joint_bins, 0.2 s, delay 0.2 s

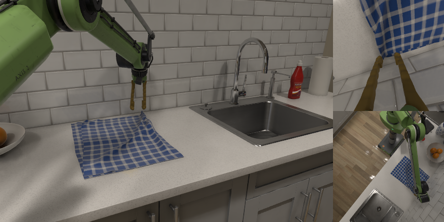R joints -53 66 110 6 79 -28, 653 842 969, 2 21 -98, -99 17 1, 36. Torso joints 359. Camera 251 -263 1352, 42 85 -33, 90 -44 1

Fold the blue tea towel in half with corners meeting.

121 116 142 130 123 132 105 128
